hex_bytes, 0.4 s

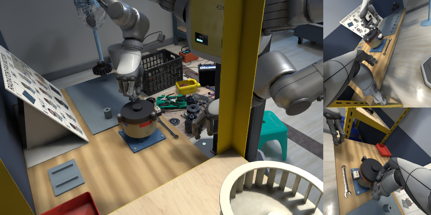R -120 442 720, 0 100 0, -28 0 -96, 7, tips 17 34 122, 18 68 124, 7 47 80, -11 43 71. L 123 485 557, 0 100 0, 98 0 -21, 104, tips 9 10 133, 26 -112 134, 7 -112 135, -11 -43 71. Base. Camera 553, -5 56 82, 100 8 0

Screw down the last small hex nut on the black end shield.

800800800800800800FE380F83780080C7C1801800800800800800800800800800800800800017800800800800800800800800800800800800800800800
